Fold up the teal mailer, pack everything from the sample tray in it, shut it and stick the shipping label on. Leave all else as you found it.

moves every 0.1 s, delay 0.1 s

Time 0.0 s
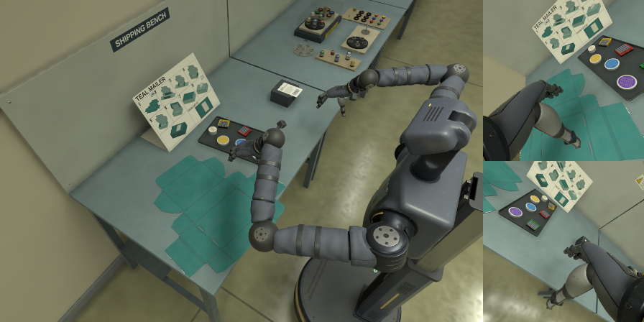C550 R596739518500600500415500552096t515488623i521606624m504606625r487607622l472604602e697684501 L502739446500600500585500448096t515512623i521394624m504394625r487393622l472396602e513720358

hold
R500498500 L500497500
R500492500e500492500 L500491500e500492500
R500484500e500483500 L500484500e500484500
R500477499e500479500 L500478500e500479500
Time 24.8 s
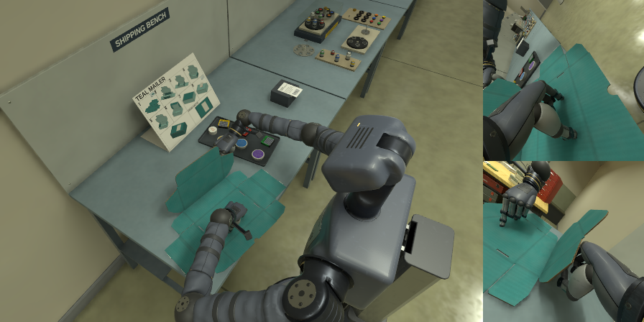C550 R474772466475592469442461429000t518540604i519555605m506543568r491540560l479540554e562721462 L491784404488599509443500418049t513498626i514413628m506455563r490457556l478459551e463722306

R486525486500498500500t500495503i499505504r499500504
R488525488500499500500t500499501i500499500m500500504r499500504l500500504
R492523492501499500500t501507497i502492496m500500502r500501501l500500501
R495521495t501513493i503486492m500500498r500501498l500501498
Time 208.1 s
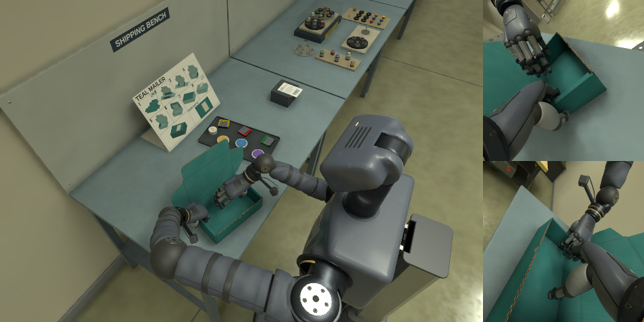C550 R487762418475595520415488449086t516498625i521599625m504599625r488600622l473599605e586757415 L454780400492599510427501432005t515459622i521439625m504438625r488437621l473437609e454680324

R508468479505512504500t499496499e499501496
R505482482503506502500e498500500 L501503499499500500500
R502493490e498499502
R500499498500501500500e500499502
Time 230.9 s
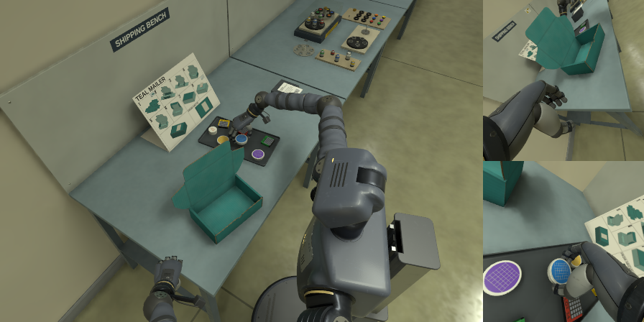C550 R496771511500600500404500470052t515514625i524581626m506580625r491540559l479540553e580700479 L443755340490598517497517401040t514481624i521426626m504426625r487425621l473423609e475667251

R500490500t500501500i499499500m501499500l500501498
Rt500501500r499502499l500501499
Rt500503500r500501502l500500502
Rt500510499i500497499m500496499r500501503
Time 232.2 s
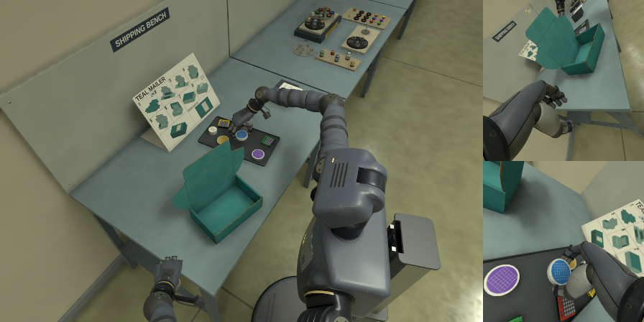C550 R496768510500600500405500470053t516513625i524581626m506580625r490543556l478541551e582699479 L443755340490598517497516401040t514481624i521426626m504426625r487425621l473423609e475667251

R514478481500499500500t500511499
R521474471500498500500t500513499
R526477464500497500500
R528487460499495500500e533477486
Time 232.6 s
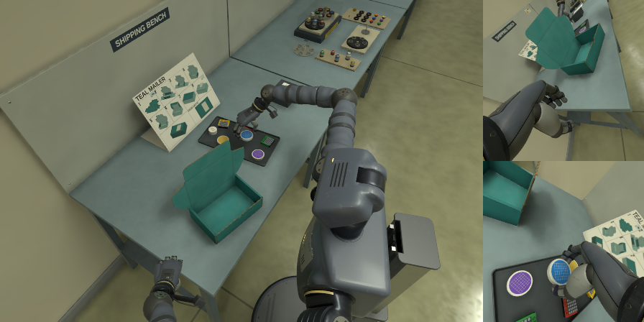C550 R505758499500600501405500468053t515513625i524582626m506580625r490543556l478541551e594688475 L443755340490598517497517401040t514481624i521426626m504426625r487425621l473423609e475667251

R529496457499493500500i499494500m500493499e531482485
R528500456499493500500
R525500455499494500500
R521500453499494500500
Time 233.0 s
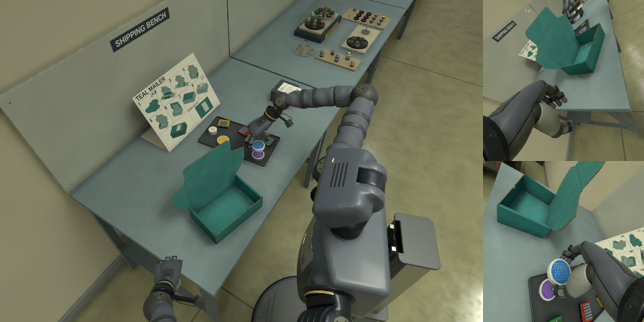C550 R517757479500600501409500459053t515513625i524582626m506580625r490543556l478541551e607680468 L443755340490598517497516401040t514481624i521426626m504426625r487425621l473423609e475667251

R516500451499494499500
R509500449500494499500
R500500449500494500500t500511498i499494499
R490500450499495500500
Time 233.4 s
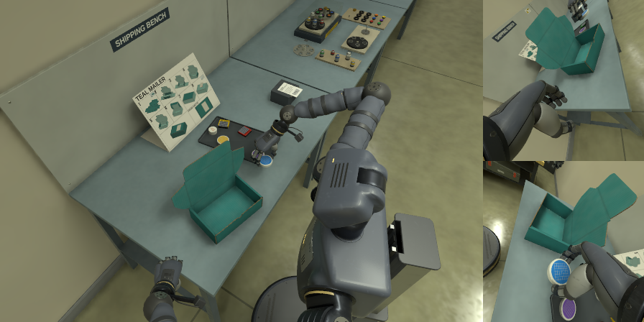C550 R520757457500600501413501451053t515513625i524581626m506580625r490543556l478541551e610674464 L443755340490598517497517401040t514481624i521426626m504426625r487425621l473423609e475667251

R481500453499495500500
R474501456499494500500t501513499
R469500459500494500500
R466500460500494500500
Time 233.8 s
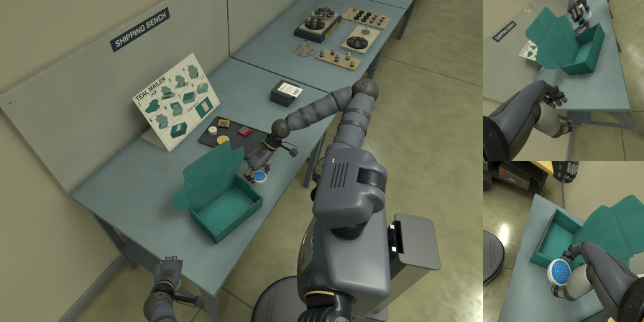C550 R509757437501600501418501443053t515513624i523581625m506579625r490543556l478541551e598678472 L443755340490598517497516401040t514481624i521426626m504426625r487425621l473423609e475667251

R466500460499494500500
R467500460499494501500t500512499i500495500m500494499
R467499460500494501500
R467499460500494500500
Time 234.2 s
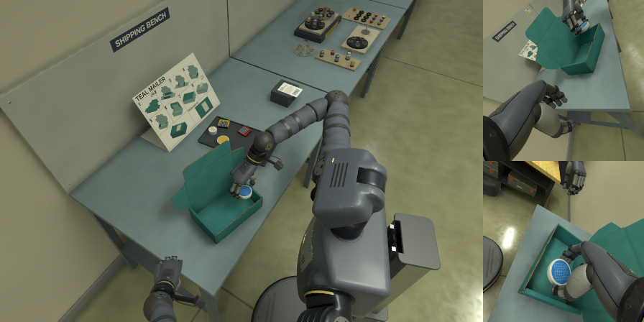C550 R494757420500600500424500436053t515513624i524581626m506579625r490543556l478541551e578703479 L443755340490598517497516401040t514481624i521426626m504426625r487425621l473423609e475667251

R466504462500496500500
R465515466t501511499
R472528474500499501500
R485540486
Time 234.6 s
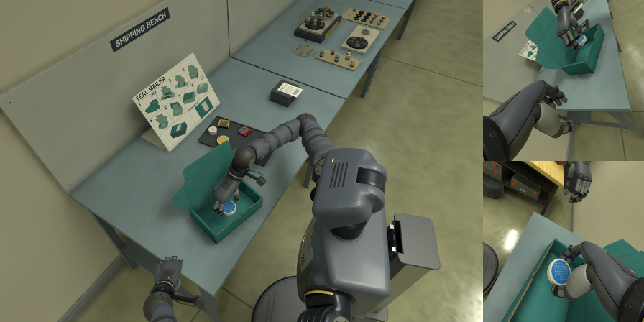C550 R480764405501600500426501433053t516513624i524581626m506579625r490543556l478541551e556725475 L443755339490598517497516401040t514481624i521426626m504426625r487425621l473423609e475667251

R496544495
R501539499
R502530500
R501521500
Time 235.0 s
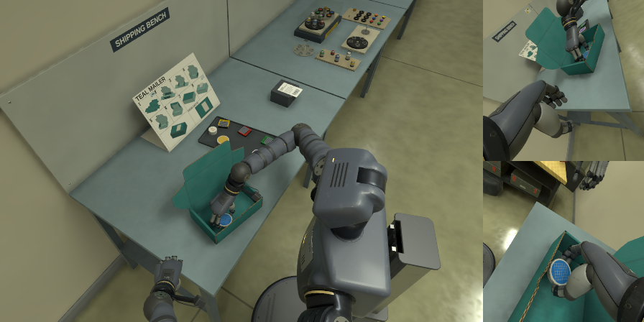C550 R479781404500600500426500432053t516513624i524581626m506579625r490543556l478541551e557732472 L443755340490598517496516401040t514481624i521426626m504426625r487425621l473423609e475667251

R500513500t500506500i499497500m500497499
Rt500501500i500499500m500499500
Rt500499500i500501500m500501500
Rt500498500i500503500m500503500
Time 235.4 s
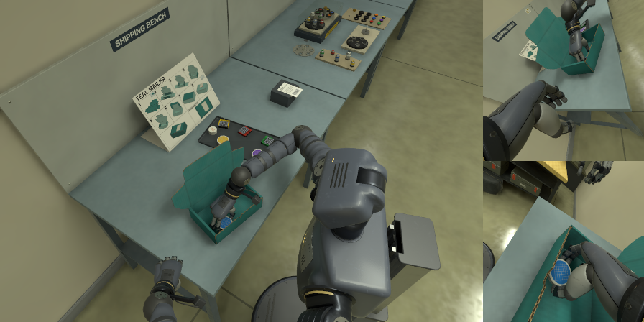C550 R479784404500600500426500432056t516511624i524582626m506580625r490543556l478541551e557733472 L443755340490598517497517401040t514481624i521426626m504426625r487425621l473423609e475667251

Rt500497500i500504500m500504500
Rt500494500i500507500m500508500r500499502l500500501
Rt500496500i500507500m500508500l501498503
Rm500507500r500498506l501497504
Ri500500499r500499504l500499504
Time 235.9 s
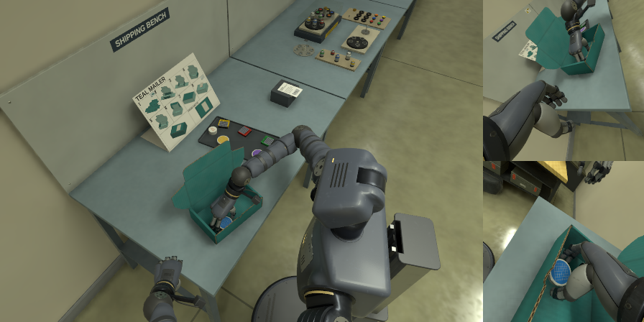C550 R479784404500600500426500432068t515506625i524589626m506588625r490542558l478540553e557733472 L443755340490598517497517401040t514481624i521426626m504426625r487425621l473423609e475667251

Ri500498500l500500502
Rr500500502l501500502
Rm501500500l501500502
Rr500500502
Rm500499501r500500502l500500502
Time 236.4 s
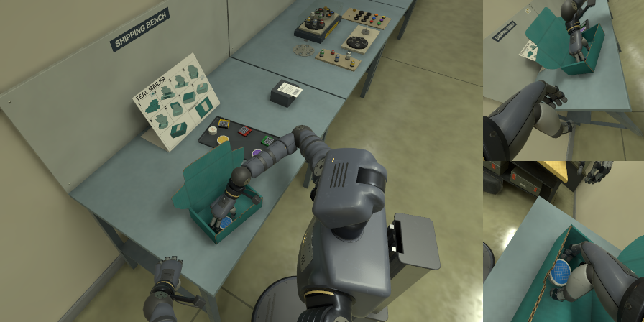C550 R479784404500600500426500432068t515506624i524588626m507590625r490541564l479539558e557733472 L443755340490598517497517401040t514481624i521426626m504426625r487425621l473423609e475667251

Rr500500502
R500501501m500498501
Rm500498500
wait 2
R500486501t500498500i500502500m499501500
R500469501
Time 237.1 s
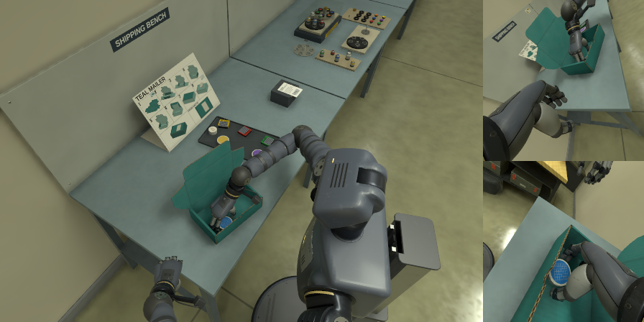C550 R479783404500600500426500432068t515505624i524588626m507589626r490541565l478539559e557732472 L443755340490598517497517401040t514481624i521426626m504426625r487425621l473423609e475667251

R500454500
R503448503
R513456519500502499500
R524469536500504499500
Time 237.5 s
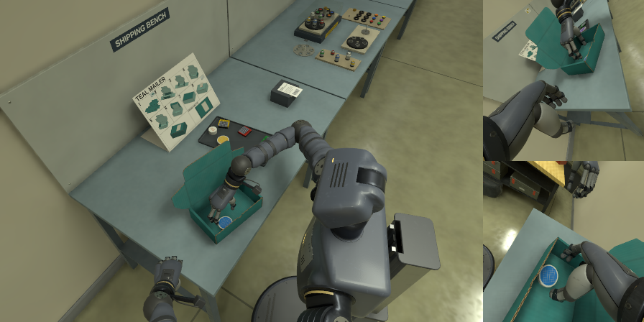C550 R480763406500600500426500433071t515504624i524590626m506590626r490541565l478539559e559723476 L443755339490598517497517401040t514481624i521426626m504426625r487425621l473423609e475667251

R532484545500509500500
R536495546500513500500
R539500544500513500500
R539500542500513500500e552421483
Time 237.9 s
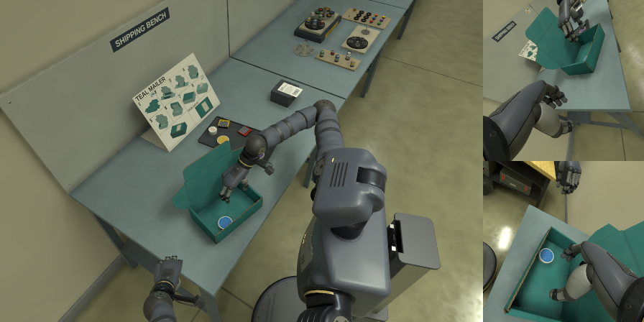C550 R494757425500600500417500445071t515504624i524590626m506590626r490541565l478539559e585693478 L443755340490598517496516401040t514481624i521426626m504426625r487425621l473423609e475667251

R540500542500513499500e546432475
R540500543500513499500e543447471
R539500545500513500500e540466470
R535500548500513500500
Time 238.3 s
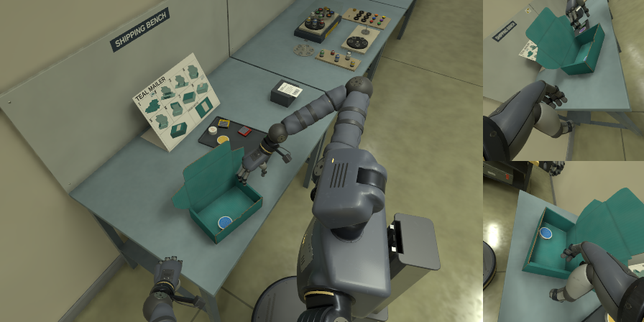C550 R512757444500600500407500462071t515504624i524590626m506590626r490541565l478539559e604669466 L443755339490598517497517401040t514481624i521426626m504426625r487425621l473423609e475667251

R526500551500512499500
R517500554500512499500
R506501557500512499500
R496502558500512499500
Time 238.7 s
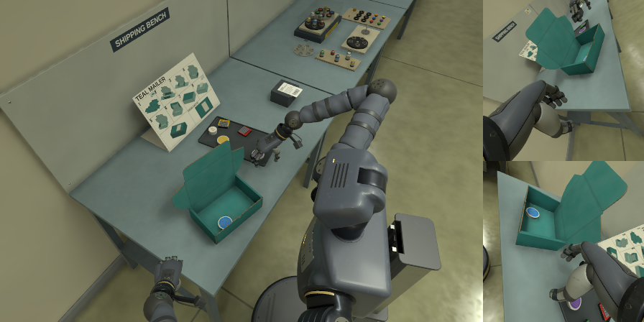C550 R523757467500600500402500481071t515504624i524590626m506590626r490541565l478539559e614672461 L443755339490598517497517401040t514481624i521426626m504426625r487425621l473423609e475667251

R489508556500509500500
R485515551501506500500
R486520540501504500500
R489521528
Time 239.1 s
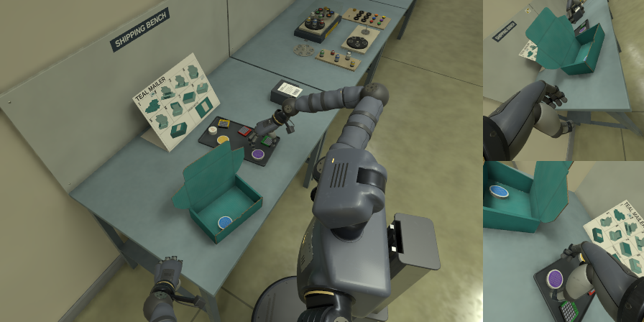C550 R518762490500600499400500493071t515504624i524590626m506590626r490541565l478539559e607680468 L443755340490598517497517401040t514481624i521426626m504426625r487425621l473423609e475667251

R494513514
hold
hold
hold
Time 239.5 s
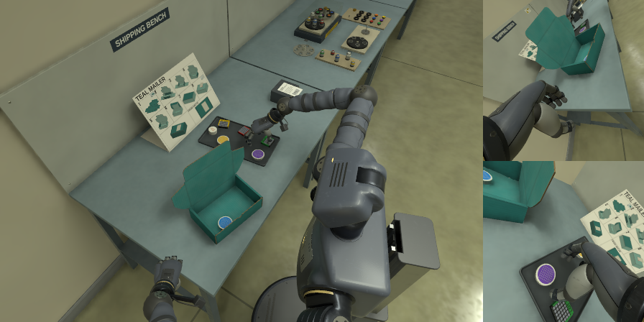C550 R516767496500600500400500494071t515504624i524590626m506590626r490541565l478539559e604683470 L443755340490598517497517401040t514481624i521426626m504426625r487425621l473423609e475667251

R499511497
R498523494
R497530493
R498531495
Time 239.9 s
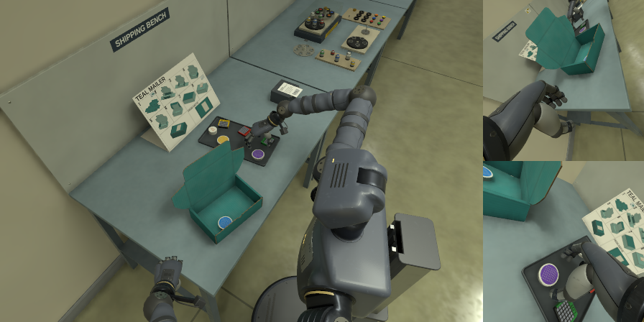C550 R515773494500600500400500494071t515504624i524590626m506590626r490541565l478539559e601686472 L443755340490598517497517401040t514481624i521426626m504426625r487425621l473423609e475667251

R499527498
R500520499
R500510499
hold
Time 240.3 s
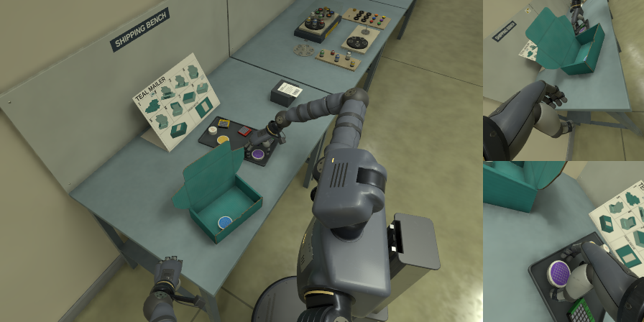C550 R515784493500600500400500494071t515504624i524590626m506590625r490541565l478539559e598689473 L443755340490598517497517401040t514481624i521426626m504426625r487425621l473423609e475667251

R501501500
R500501500500500499500t500504500i500497500m501496500
Rt500510500i500490500m501489500
Rt500510500i499496500m500495500
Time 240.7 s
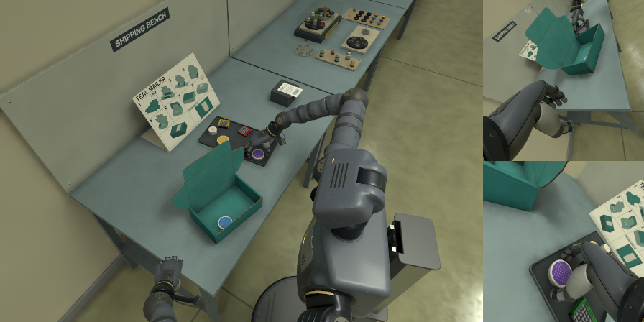C550 R515784493500600500400500494067t515506625i524588626m506589625r490541565l478539559e598689474 L443755340490598517497517401040t514481624i521426626m504426625r487425621l473423609e475667251

R501501500t501524497i499490499m499488498r500500497l501501498
Rt502538490i498482497m499481495
Rt503538489i499478497m500479495r500500497l501500497
R500499500t503535490i499479497m500479495r500500497l500500498
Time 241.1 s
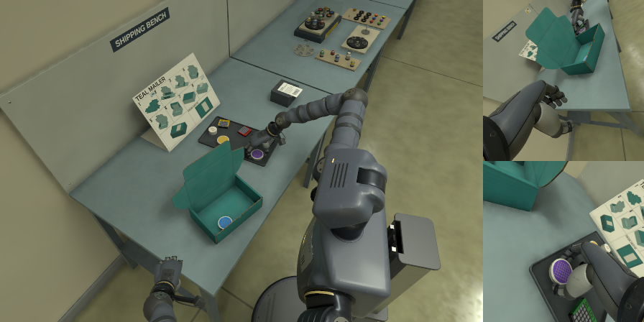C550 R515784493500600500400500494051t515516624i523582625m506583625r490541563l479540557e598689474 L443755340490598517497517401040t514481624i521426626m504426625r487425621l473423609e475667251

R500490500t502529493i499483498m500483497l500500498
R500478500t501522496i498488499m500487498r500500497l500500498
R501467500t500514498i499493499m500491499l500501498
R500463499t500505500i499497500m500496500r500501497l500501498
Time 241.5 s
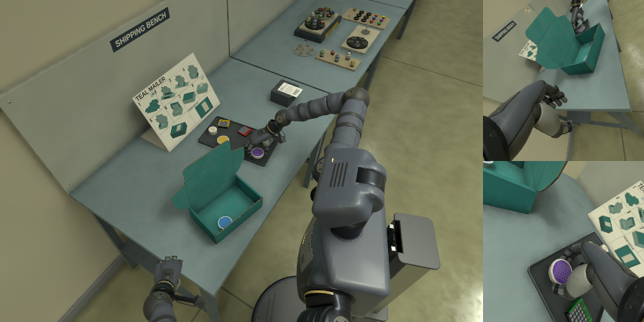C550 R515777493500600500400500494051t516515625i524581625m506582625r490540560l479540554e601685472 L443755340490598517497516401040t514481624i521426626m504426625r487425621l473423609e475667251

R500475500t499499500i499500500m500498500l500501498
R500492500m500499500r500501501l501500500
Rt500505499i500498500m500497500r500500503l500499502
Rt501512499i500496500m500495499l500499503
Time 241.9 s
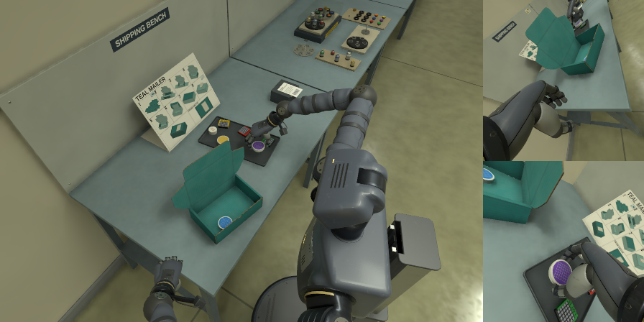C550 R515769493500600500400500494055t515512625i523582625m506582625r490541559l479541553e603683470 L443755340490598517497517401040t514481624i521426626m504426625r487425621l473423609e475667251

R501498499t501520497i500491499m500490498l500500501
R503489491t502527495i499487499m500486497r499501498l500501499
R506479481500499500500t502524495i499488498m500487497l501501498
R511475468500496500500t501520497i499491499m500489498r500501497l500501498e517478485
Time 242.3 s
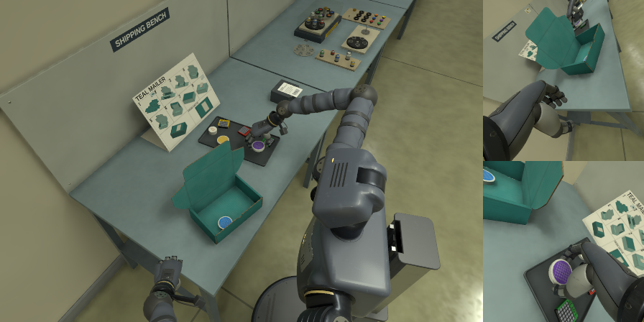C550 R516766490500600500400500494052t515515624i524581626m506581625r490542559l478541554e606680468 L443755340490598517497516401040t514481624i521426626m504426625r487425621l473423609e475667251

R513476458500493500500t501516497i499493499m500491498r500501497l500501498
R512484451500490500500t501513498i499494499m500492498
R509494447500488500500t501511499i499495500m500494499l500500499
R502500446499488500500t501510499i500496500m500495499l500500499
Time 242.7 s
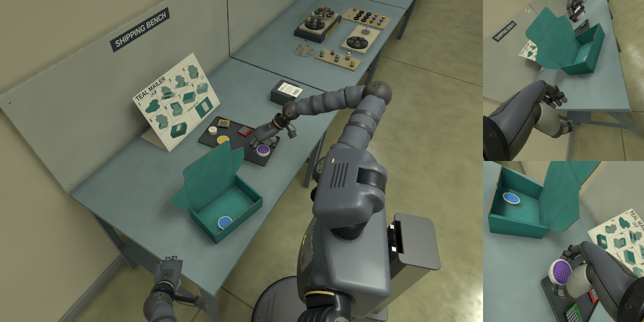C550 R521757471500600501402500482052t515514624i524581625m507581625r490543556l478542552e613672461 L443755339490598517497517401040t514481624i521426626m504426625r487425621l473423609e475667251

R493500447499488500500t500510499
R483500449499488500500t500512499
R475500452499488500500i499495500m500494499
R468501456499488500500t501513499
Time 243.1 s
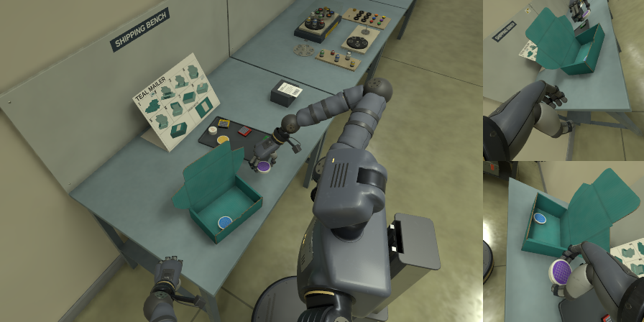C550 R516757448500600500407500464053t515514624i524581625m507582625r490543556l478542551e605671466 L443755340490598517497517401040t514481624i521426626m504426625r487425621l473423609e475667251

R464501458500488500500
R462500460500488500500m500493499
R462499461499488500500
R462499460499487501500
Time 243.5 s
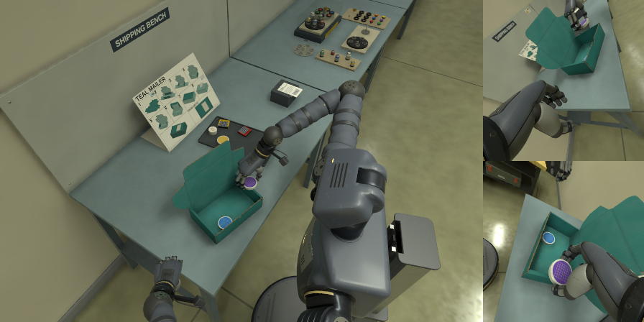C550 R500757430501600500415501447053t516514625i524581626m507582625r490543556l478542551e586692478 L443755340490598517497516401040t514481624i521426626m504426625r487425621l473423609e475667251

R463501459500487501500
R466506458500490501500
R470514459500494500500
R478526467500497500500
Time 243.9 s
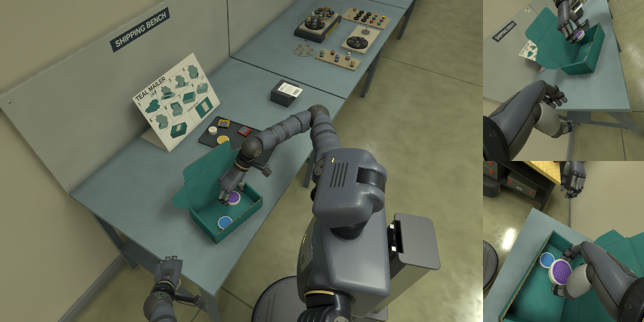C550 R484759412500600500425500434053t516514625i524581626m507582625r490543556l478542551e561722476 L443755340490598517497516401040t514481624i521426626m504426625r487425621l473423609e475667251

R486536478
R495538489
R500534497500500501500
R501525500
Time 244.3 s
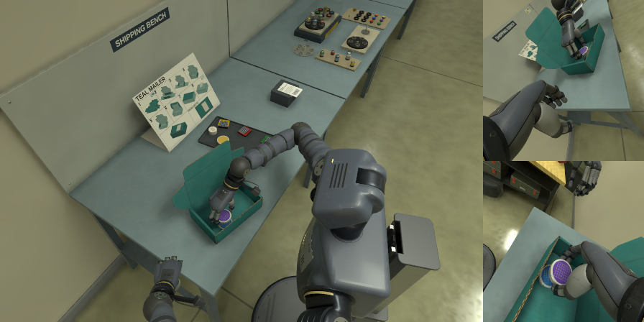C550 R478774404501600500426501433053t516514625i524581626m507582625r490543556l478542551e556732472 L443755340490598517497517401040t514481624i521426626m504426625r487425621l473423609e475667251

R501516500t500509499i500496500m500495499
R501508500t500503500i500499500m500498500
R500502500t500499500i500501500m500501500
Rt500498500i500502500m500502500
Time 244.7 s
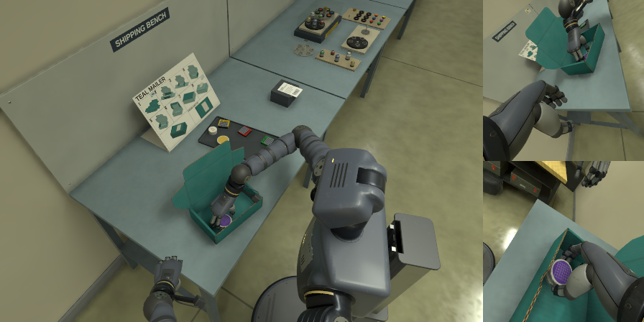C550 R479780404500600500426500433055t516513625i524582626m507582625r490543556l478542551e557733472 L443755340490598517497517401040t514481624i521426626m504426625r487425621l473423609e475667251

Rt500497500i500504500m500503500
Rt500496500i500505500m500504500
Rt500494500m500504500r500499502l501498502
Rr500498506l500499503
Rr500499504l501498506
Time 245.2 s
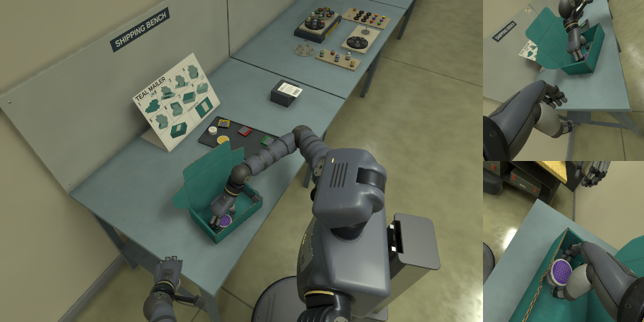C550 R479781404500600500426500433065t516507625i524587626m507587625r490542557l478541552e557733472 L443755340490598517497517401040t514481624i521426626m504426625r487425621l473423609e475667251

Rl501499504
Rr500500502l500500502
Rl500500502
Rt499500500r500500502
R500497500t499498500i500503500m500503500r500500502
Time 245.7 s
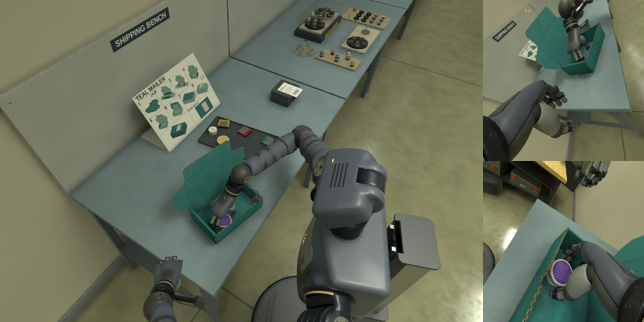C550 R479781404500600500426500433067t516505625i524587626m507588625r490541562l478540558e557733472 L443755340490598517497517401040t514481624i521426626m504426625r487425621l473423609e475667251

R500484500r500500502l501500501
R501468501r500500502l501500501
R505456508
R511453517r500499501l500500501
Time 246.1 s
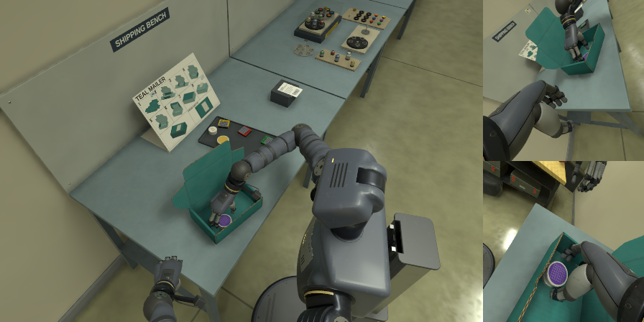C550 R479771405500600500426500433072t515504625i524590626m507590625r490541565l479539559e557728474 L443755340490598517497517401040t514481624i521426626m504426625r487425621l473423609e475667251

R521465531500502500500r500499501
R531480543500504500500
R539491547500506499500
R543497546500506499500
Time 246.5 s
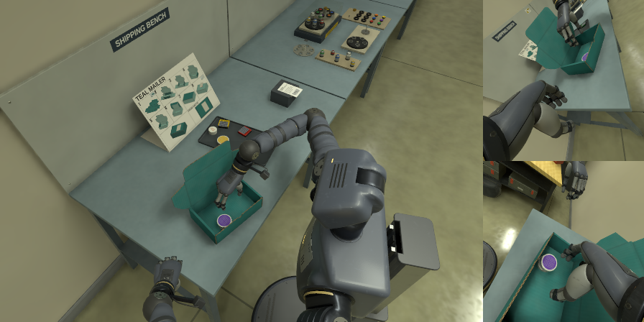C550 R490758420500600500423500436072t515504625i524590626m507591625r490540566l479539560e578704479 L443755340490598517497517401040t514481624i521426626m504426625r487425621l473423609e475667251

R545500544500506500500e556413483
R545500544500507500500
R543499546500507500500
R540500550500505499500
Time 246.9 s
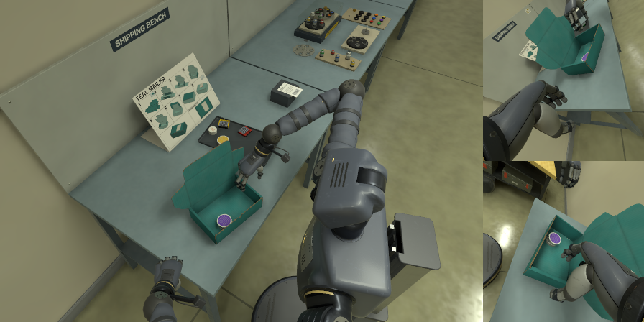C550 R510757439500600500417500444072t515504625i524590626m507591625r490540566l479539560e600673469 L443755339490598517497517401040t514481624i521426626m504426625r487425621l473423609e475667251

R529500555500505499500
R516500559500505499500
R498501560500504499500
R482501557500504499500
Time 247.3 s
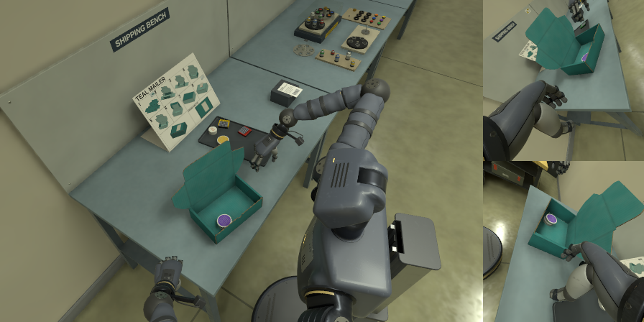C550 R521757464500600500413500451072t515504625i524590626m507591625r490540566l479539560e609675465 L443755340490598517497517401040t514481624i521426626m504426625r487425621l473423609e475667251

R466501551500505499500
R455500545501505500500
R450500539501505500500
R449500537501506500500
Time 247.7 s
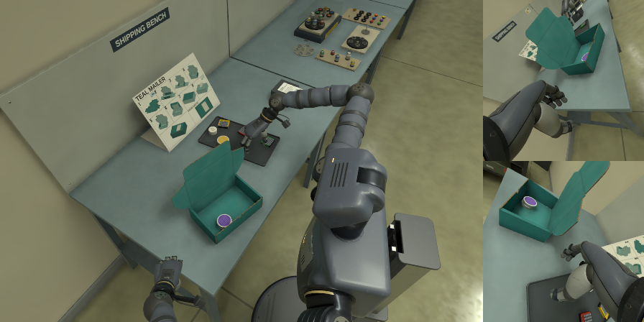C550 R505757486500600500410500457072t515504625i524590626m507591625r490540566l479539560e594687475 L443755340490598517497517401040t514481624i521426626m504426625r487425621l473423609e475667251

R450500539501507500500
R453501543501507500500
R458507545501506500500
R464514545501504500500
